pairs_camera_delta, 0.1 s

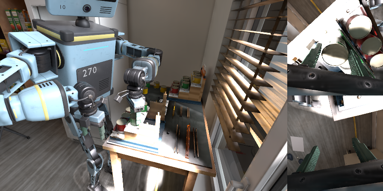R -221 173 619, -1 88 47, 96 14 -24, 77. L -40 109 677, -1 89 46, -40 -43 81, 61. Base. Camera 551, 2 -89 -46

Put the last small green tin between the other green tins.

R: position x=+0 y=+0 z=+0 | L: position x=+0 y=-8 z=-4 rotation rx=-0.1 ry=+0.0 rz=+0.0 grip=+7 | base forward=+0 left=+0 turn_left=+0.0
